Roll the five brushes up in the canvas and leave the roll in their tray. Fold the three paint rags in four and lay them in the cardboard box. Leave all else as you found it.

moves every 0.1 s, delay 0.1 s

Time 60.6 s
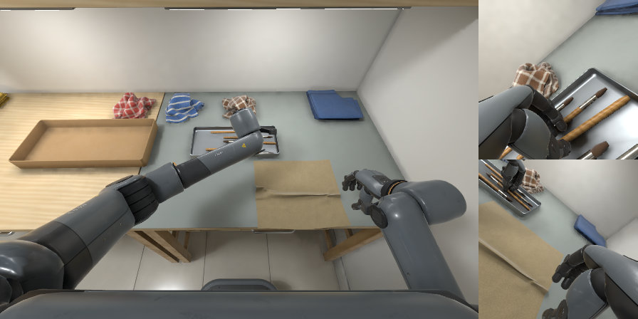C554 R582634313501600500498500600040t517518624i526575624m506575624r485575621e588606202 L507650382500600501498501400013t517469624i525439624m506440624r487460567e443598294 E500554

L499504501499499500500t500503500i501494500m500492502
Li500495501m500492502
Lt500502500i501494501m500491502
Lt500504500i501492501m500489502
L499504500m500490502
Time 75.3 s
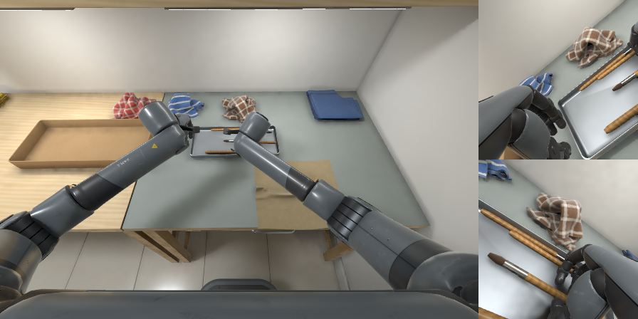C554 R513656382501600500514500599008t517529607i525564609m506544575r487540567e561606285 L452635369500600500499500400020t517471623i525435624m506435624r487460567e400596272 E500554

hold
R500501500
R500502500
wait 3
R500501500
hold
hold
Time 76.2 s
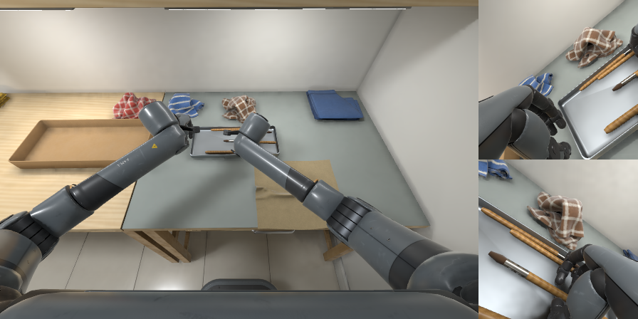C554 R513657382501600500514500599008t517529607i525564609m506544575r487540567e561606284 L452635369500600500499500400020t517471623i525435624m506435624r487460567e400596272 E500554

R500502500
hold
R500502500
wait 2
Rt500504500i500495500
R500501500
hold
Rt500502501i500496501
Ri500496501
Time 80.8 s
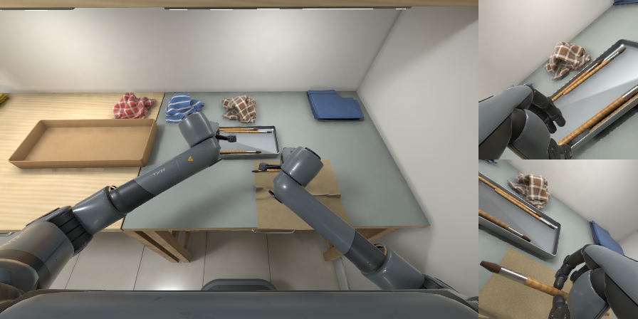C554 R540645339501600500520499598000t517534607i525555609m506544565r487542558e590613246 L478638363500600500499500400027t516475623i525431624m506431624r487460567e412602278 E500554

R518500471499501500500 L521502495i500499500
R517501472499502500500i500496498m500501500 L520503495
R513505479 L516505496
R509510486 L512508498
R507512489 L511509499
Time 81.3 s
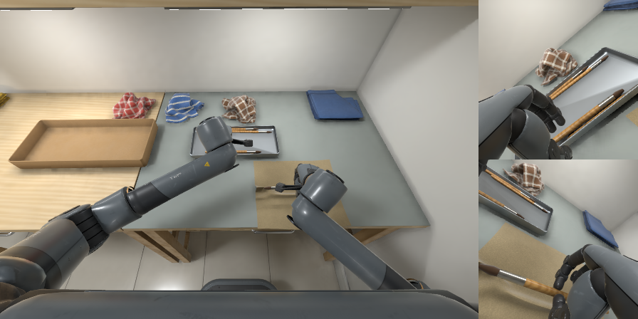C554 R549646325501600500523500597000t517534607i525555609m506545565r487542558e597610230 L488639360500600500499500400029t516476623i526430624m506430624r487460567e419604280 E500554

R507512490 L509508500
R505511493 L507507499
R503511497 L503506500
R501510499 L501506500
R499509500e501499500 L500505500
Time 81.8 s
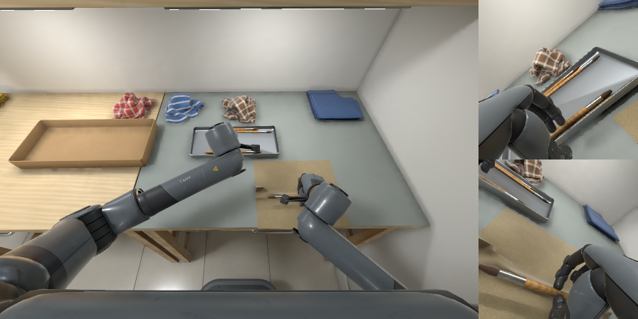C554 R552652321501600500523500597000t517534607i525555609m506545565r487542558e598608224 L492644360500600500499500400029t516476623i526430624m506430624r487460567e422605280 E500554

R499506500 L500503500
hold
hold
hold
R500501500500502500500 L500503502
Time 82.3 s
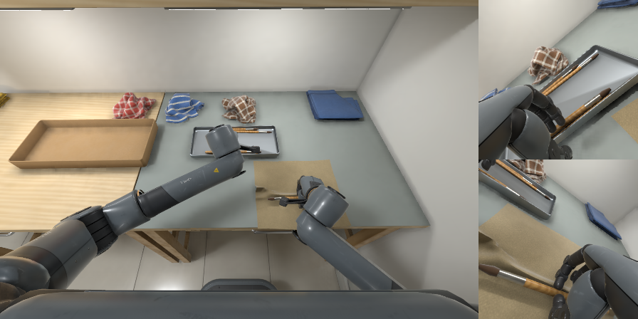C554 R552655321501600500523500597000t517534607i525555609m506545565r487542558e598607224 L492645360500600500499500400029t516476623i526430624m506430624r487460567e422606279 E500554

R501502500500504500500 L499507503
Rt500503499i500498498m500499502r500500502 L500508503
Rt500501500i500502499m500499507r500499505 L500506501
Rt500495501i501508500m500499508r500500507 L500505500e499498501
Rt500494501i501508500m500500507r500500506 L500505500t501502500i500499500m500499500e498498501
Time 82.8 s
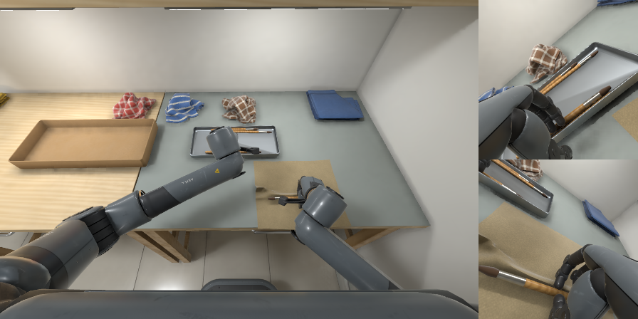C554 R552655320501600500526500597000t517534607i525557609m506544570r487541561e597608224 L492648361500600500499500400029t516476623i526430624m506430624r487460567e423606279 E500554

R500500500t500495500r500499504 L500504501
L500504501t500502500i500497500m500497500
L500505502i500496501m500496501
L500506502t500502500i501494501m500494501
L500506502m500494502
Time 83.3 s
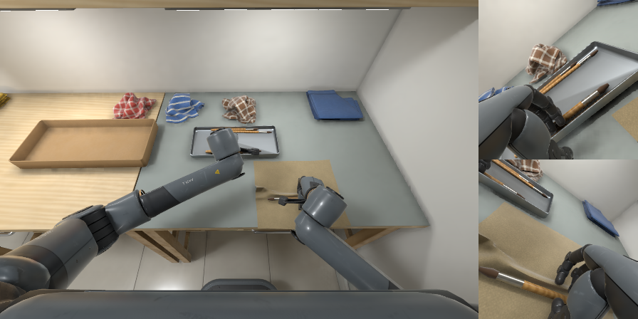C554 R552656321501600500526500597008t517529607i525564609m506544575r487540567e597608224 L492649362500600501499501400031t517478623i526430624m506430623r487460567e423605280 E500554

R500500501 L500505502t500503500i500495500m500495501
R500496500 L500501502t500503500i500498500m500496500
R500491500 L500501502t500503500m500496500
R500490501 L500501504t500504500i500498500m500493500
R500490502 L500502504
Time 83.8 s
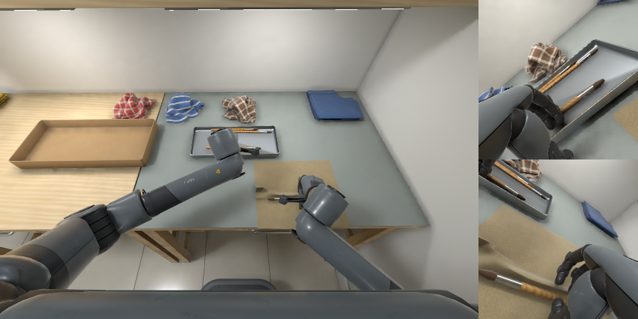C554 R552653321501600500526500597008t517529607i525564609m506544575r487540567e597608224 L492650363500600501499501400042t517482623i526424625m506424624r487460567e423605281 E500554

R500491502 L500502504t500505501i500495500m500491501
R499491502 L500501503t500503501i500497500
R499493502 L500501503t500505500i500495500m500491500
R499494503500499500500 Lt500502500i500498500m500494500
R498494504 L500502503t500505500i500496500m500492500
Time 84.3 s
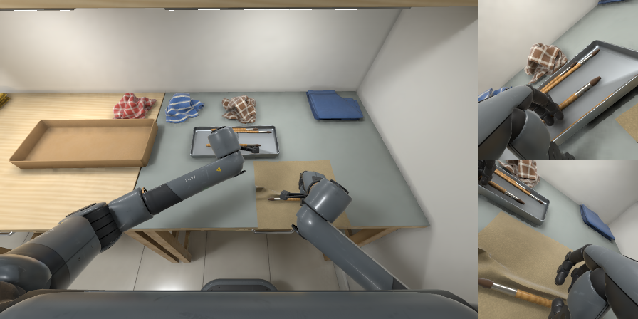C554 R552649321501600500526500597008t517529607i525564609m506544575r487540567e597608226 L492651364500600500499500400056t517488624i527418625m506414624r487460567e424605281 E500554

R498494505500498500500 L500501502t500503500i500496500m500499500
R498494504 L499500502t500505500i501493500m500498500
R498494504500498500500 L499500502i501493500
R497494504 L500500502t500504500i501494500m500497501
R498494504500499500500 L500500502t500504500
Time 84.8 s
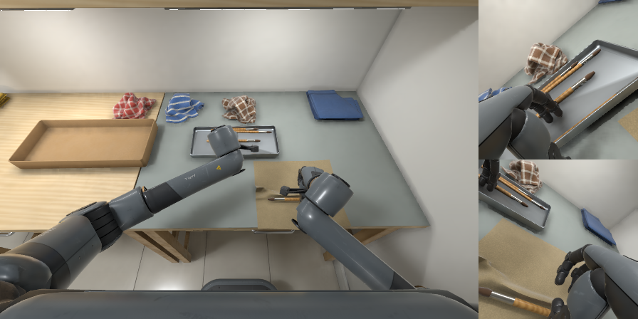C554 R551646324501600500523500597008t517529607i525564609m506544575r487540567e598609228 L492651365500600500499500400067t516494624i527411625m506411624r487460567e424605282 E500554

R498494503500498500500 L500501502t500504500i500498500m500495500
R498494504 L500501502
L500501501
hold
hold
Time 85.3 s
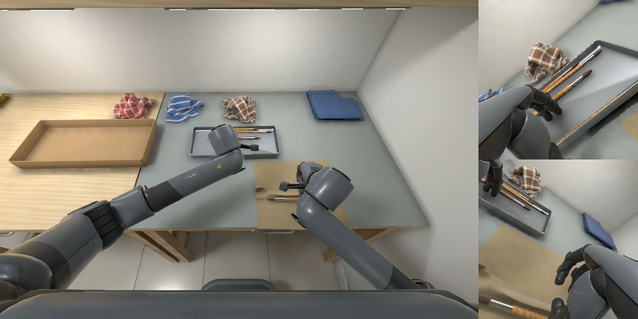C554 R550643325501600500521500598008t517529607i525564609m506544575r487540567e598609231 L492651366500600500499500400074t516498624i528408625m506406624r487460567e425605282 E500554

hold
L500494502t500498500i500503500m500503500
L500487504t501497500i500501500m500502500
L500483505t501485500i500507500m500509500r500500498
L500484506t501478499i499511500m500511499r500500497
